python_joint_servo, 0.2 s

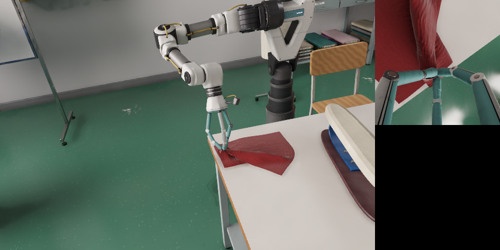R joints 112 93 -118 109 -102 56 -103, 506 -461 58, 42 1 -91, 48 -85 21, 0, tips 0 -5 199, 2 2 200, -11 5 199. Torso joints 283. Base. Camera 1452 -664 787, -84 6 -53, 16 98 -13
arm.servo_j([1.958, 1.630, -2.051, 1.902, -1.786, 0.985, -1.790])
arm.gripper.move(0.000)
arm.move_thumb(0.000, -0.005, 0.199)
arm.move_index(0.002, 0.002, 0.200)
arm.move_middle(-0.011, 0.005, 0.199)
torso.move(0.283)
base.move(0.000, 0.000, 0.000)

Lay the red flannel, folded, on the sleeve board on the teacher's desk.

arm.servo_j([1.995, 1.832, -2.148, 2.042, -1.945, 0.805, -1.790])
arm.gripper.move(0.021)
arm.move_thumb(0.000, 0.012, 0.192)
arm.move_index(-0.022, -0.013, 0.188)
arm.move_middle(0.012, -0.007, 0.190)
torso.move(0.282)
